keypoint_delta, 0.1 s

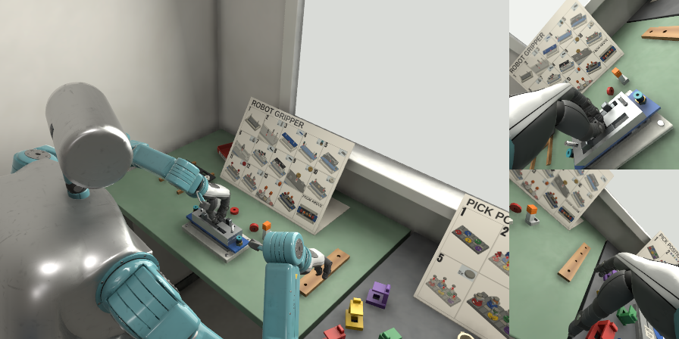R 144 862 771, 0 100 0, 75 0 67, 96, tips 15 -12 123, 21 106 124, 4 106 125. L -82 891 1042, 0 100 0, -69 0 -72, 3, tips 15 -35 124, 21 -51 125, 3 -55 126. Base. Camera 970, 2 57 82, 100 -3 0

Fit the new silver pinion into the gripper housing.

R500500500 L501497500497500497503500504t500502500i500497500m500499500
